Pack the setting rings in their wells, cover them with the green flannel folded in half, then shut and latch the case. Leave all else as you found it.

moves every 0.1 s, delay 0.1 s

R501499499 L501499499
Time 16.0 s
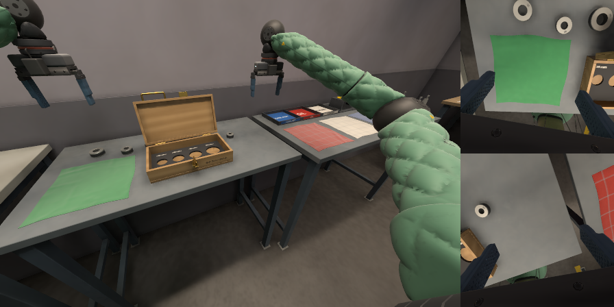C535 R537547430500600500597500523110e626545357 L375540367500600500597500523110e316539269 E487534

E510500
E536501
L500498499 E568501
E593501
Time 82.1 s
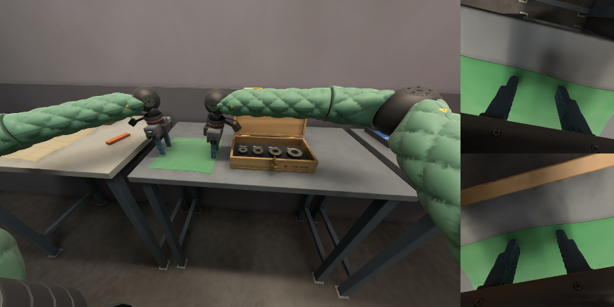C535 R482598385491600501490500401051e604535336 L428597391509600499511500599051e324554313 E516534

R500500499 L501500499
R500501499 L501500499
L500500499
R500501498 L500500499
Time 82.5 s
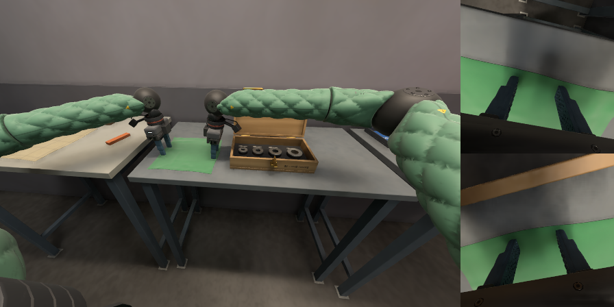C535 R481598385491600501490500401051e603535337 L428598391509600499511500599051e324555313 E516534

L501501499500500500497
hold
hold
hold
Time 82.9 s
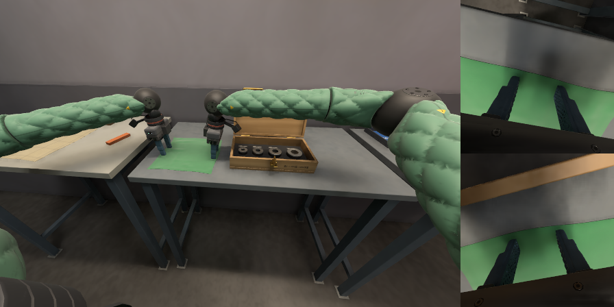C535 R481598386491600501490501401050e603535337 L428598391509600499511500599049e324555314 E516534

hold
R501500499
R501500499500501500490 L501500499500500500493
hold
R500501498500500500500
hold
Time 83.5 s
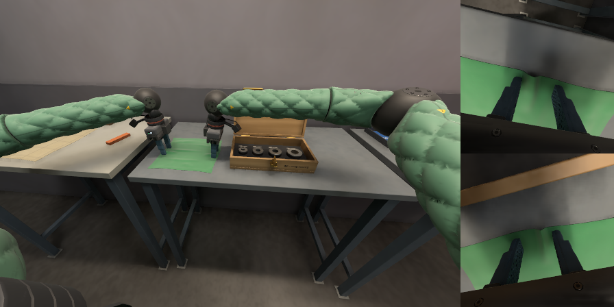C535 R481598386491600501489500401041e603535337 L428598391509600499511500599042e324555314 E516534

R500500499500500501492 L500499499500500500490
hold
R501500499500500500500 L501500499
hold
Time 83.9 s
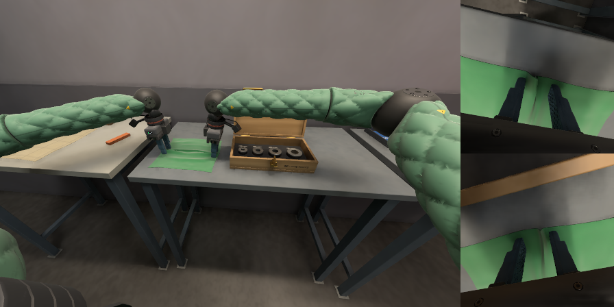C535 R481598385490600501489500401033e603536337 L428598391509600499511500599032e324555314 E516534

R501501499500500500490 L501500499500500500492
R501501499500500500490
hold
R501500499
R501500499500500500493 L501500498500500500490
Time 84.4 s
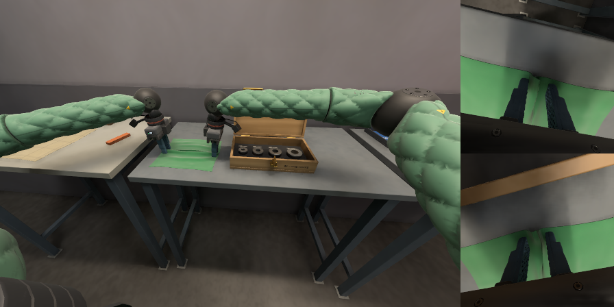C535 R481598386491600501489500401024e603535337 L428598391509600499511500599025e324555314 E516534

L501500498500500500490
hold
R500501498
R500501498500500500492 L500499499500500500494
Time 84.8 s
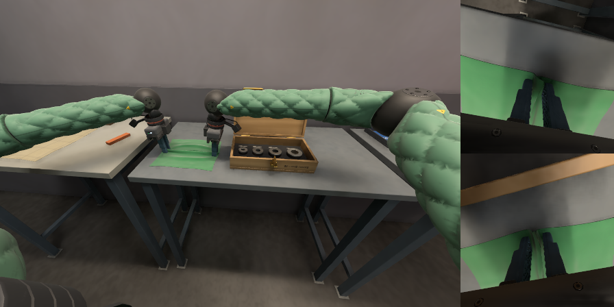C535 R481598386491600501489500401017e603535337 L428598391509600499511500599015e324555314 E516534

R501500498 L500500499
R501500499 L501500499500500500494
hold
R501501499500500500495 L501500499500500500495
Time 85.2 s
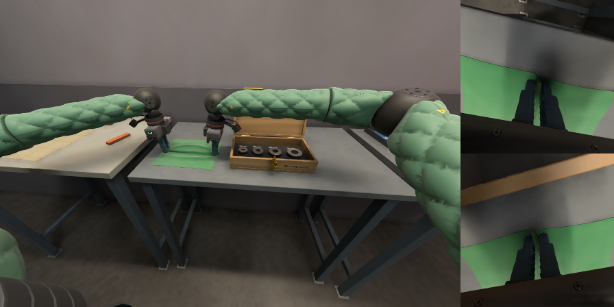C535 R481598385491600501489500401008e603535337 L428598391509600499511500599009e324555314 E516534

hold
hold
hold
hold
R501500499
hold
hold
hold
R501501499
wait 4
R501500499
hold
hold
R501501499
L500499499
hold
L501500499
R501500499
hold
hold
hold
R501501499
hold
hold
hold
R501500499
hold
hold
R501501499
hold
hold
hold
R501500499
hold
hold
R501501499
hold
hold
R501500499
hold
hold
R501501499
hold
hold
hold
R501500499
hold
hold
R501501499
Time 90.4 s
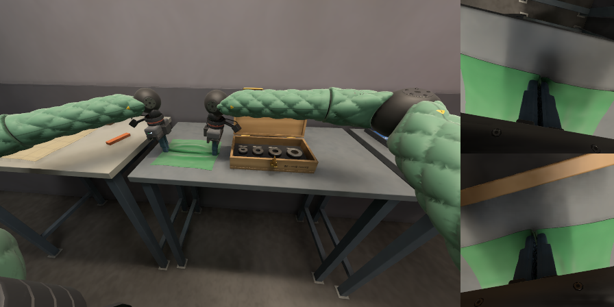C535 R481598386491600501489500401003e603536337 L428598391509600499511500599003e324555314 E516534

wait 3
R500499499 L501498499
R500497499 L501496499
R501493498501500500500 L501493499
R501489498 L501488498501500500500
R501484498501499500500 L500484498
R501482499501499500500 L500482498501499500500
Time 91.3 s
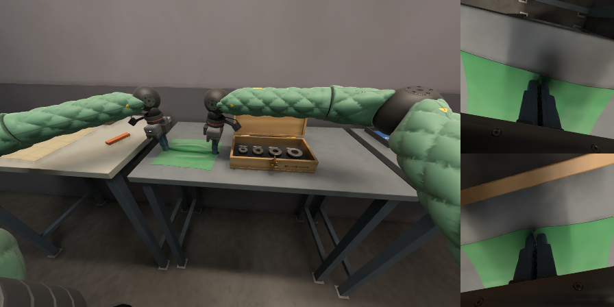C535 R481596385491600501489500401003e603534336 L428596391509600499511500599003e324554313 E516534

R501481499502500500500 L501482499501499500500
R501482499502500500500 L501481499502500500500
R501482499502500500500 L500481498
R500482499 L500482498502500500500
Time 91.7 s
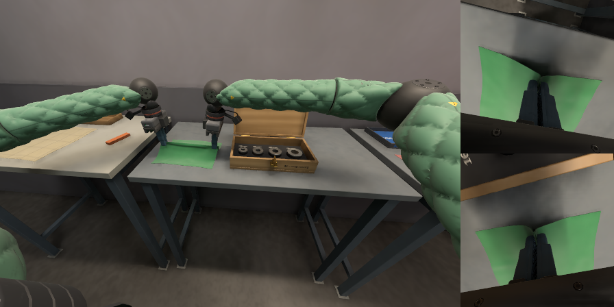C535 R482589385491600504490503401003e604530335 L428589391509600501510498599003e324553314 E516534

R500481499502500500500 L501482499
R501481499 L501481499502500500500
R501481499502500500500 L501481499
R501482499502499500500 L501482498502499500500
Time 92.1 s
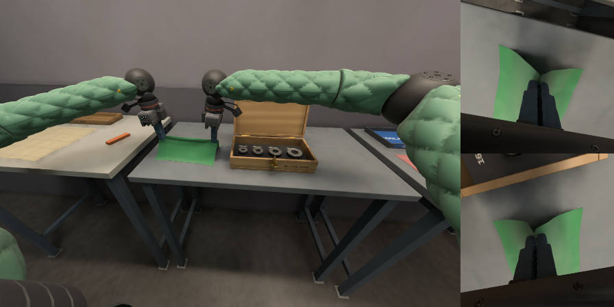C535 R482582385491599506490505401003e604526334 L428582391509599504510495599003e325552314 E516534

R501482499502499500500 L501482498502499500500
R501481499502500500500 L500481498502500500500
R501481499502500499500 L500481499502500500500
R501481499503500499500 L501480499502500500500
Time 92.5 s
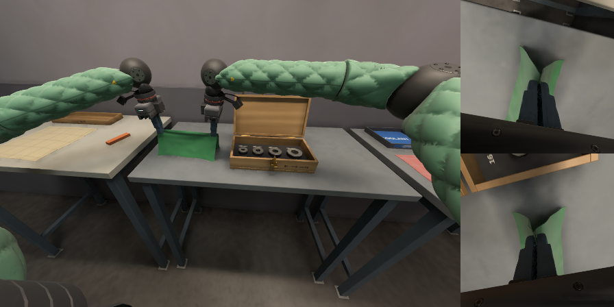C535 R482574385491599508490508401003e604522333 L428574391510599507509493599003e325551314 E516534

R501482499 L502480499502500500500
R502481500502500500500 L502481499503500500500
R503481500503499500500 L503481499503500500500
R504481499503499500500 L504481499503499500500e503494504
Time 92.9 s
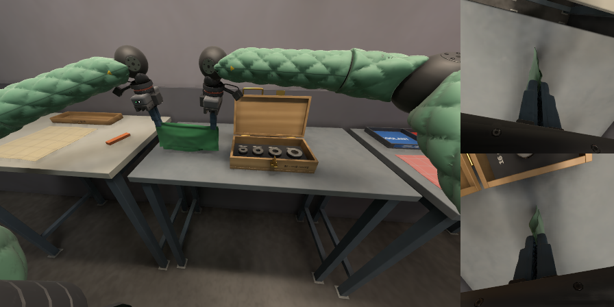C535 R482567386492599512490511401003e603518332 L428567391510599510509489599003e325549315 E516534

R504481499503500500500e498492497 L504481499503499500500e503493504
R504482500503500500500e498491497 L504482499503500500500
R503484500503500500500 L504485499502500499500
R503488499502500500500 L503488500502500499500
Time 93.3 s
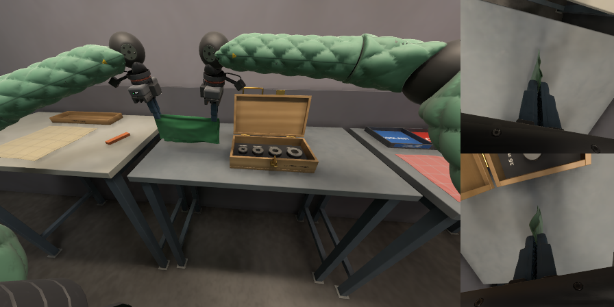C535 R483559386492598516491515402003e605513329 L429559391510598514508485599003e326546316 E516534

R503491499 L502491500
R502494499501500500500 L502494499
hold
hold
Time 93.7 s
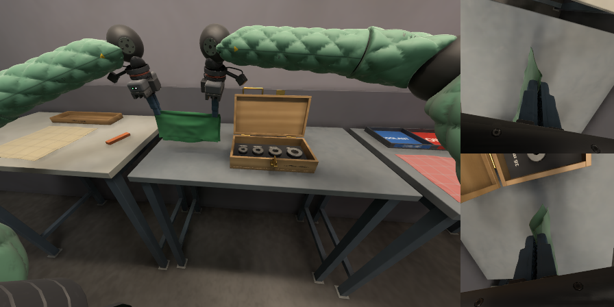C535 R484555386492598518491517402003e605511328 L430556391511598516508483598003e327545316 E516534

hold
hold
hold
hold
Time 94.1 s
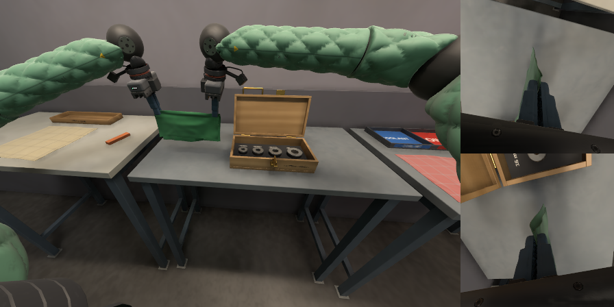C535 R484555386492598518491517402003e605511328 L430555391511598516508483598003e327545316 E516534

hold
hold
hold
hold
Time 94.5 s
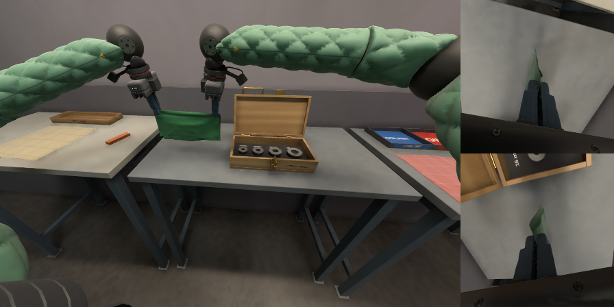C535 R484555386492598518491517402003e605511328 L430555391511598516508483598003e327545316 E516534

hold
hold
hold
hold
